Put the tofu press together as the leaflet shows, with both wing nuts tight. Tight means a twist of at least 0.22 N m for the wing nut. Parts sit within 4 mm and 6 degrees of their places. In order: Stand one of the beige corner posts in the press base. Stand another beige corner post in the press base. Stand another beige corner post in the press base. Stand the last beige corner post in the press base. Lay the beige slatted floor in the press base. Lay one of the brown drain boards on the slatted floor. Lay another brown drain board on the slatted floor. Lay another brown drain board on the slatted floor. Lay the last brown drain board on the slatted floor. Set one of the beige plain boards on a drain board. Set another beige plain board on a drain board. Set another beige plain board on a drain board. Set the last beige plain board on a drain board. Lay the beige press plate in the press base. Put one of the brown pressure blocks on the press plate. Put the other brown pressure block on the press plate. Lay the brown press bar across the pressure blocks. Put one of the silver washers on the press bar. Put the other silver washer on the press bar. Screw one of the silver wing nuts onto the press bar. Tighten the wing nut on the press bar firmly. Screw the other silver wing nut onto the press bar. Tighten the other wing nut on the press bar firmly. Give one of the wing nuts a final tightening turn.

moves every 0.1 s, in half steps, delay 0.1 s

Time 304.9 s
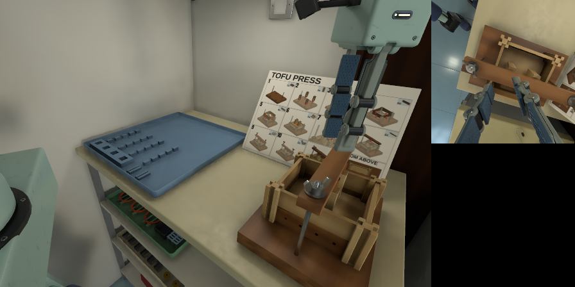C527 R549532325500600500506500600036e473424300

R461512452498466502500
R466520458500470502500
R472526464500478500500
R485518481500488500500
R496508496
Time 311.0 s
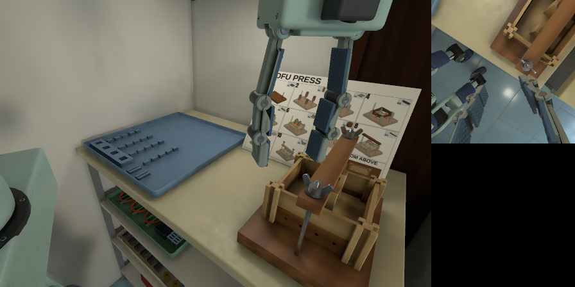C527 R524529307499600501599501516060e450416288

hold
hold
hold
hold
hold
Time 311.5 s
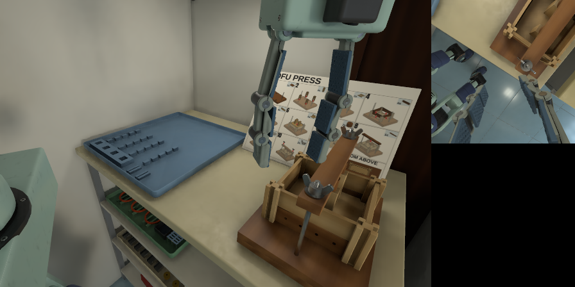C527 R525529307498600501599501516060e450416288

hold
hold
hold
hold
hold
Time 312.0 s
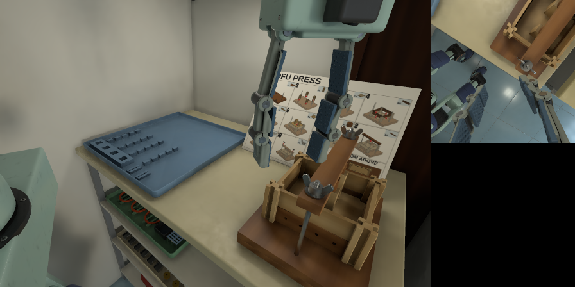C527 R525529307498600501599501516060e450416288

done
